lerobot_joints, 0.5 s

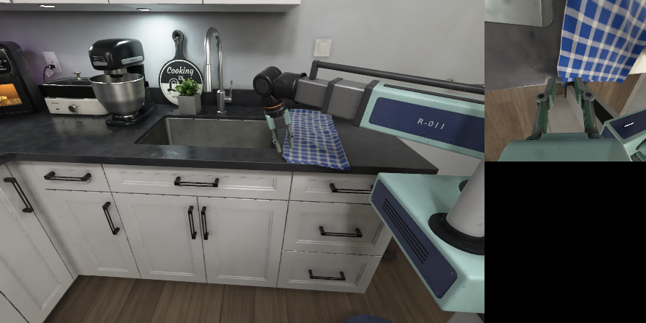R joints -58 94 63 63 -14 -107 50, 377 422 972, 7 -32 -95, 9 -94 32, 33. Torso joints 656. Base. Camera -343 531 1314, 87 5 -50, 6 -100 1
{"j1.pos": -57.8, "j2.pos": 94.0, "j3.pos": 62.6, "j4.pos": 62.6, "j5.pos": -13.8, "j6.pos": -107.4, "j7.pos": 49.6, "grip.pos": 34, "t1.pos": 656.3, "forward.pos": 0.0, "left.pos": 0.0, "turn_left.pos": 0.0}

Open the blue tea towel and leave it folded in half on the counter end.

{"j1.pos": -61.4, "j2.pos": 90.5, "j3.pos": 74.4, "j4.pos": 74.5, "j5.pos": -21.8, "j6.pos": -111.3, "j7.pos": 42.1, "grip.pos": 31, "t1.pos": 656.3, "forward.pos": 0.0, "left.pos": -0.2, "turn_left.pos": 0.0}
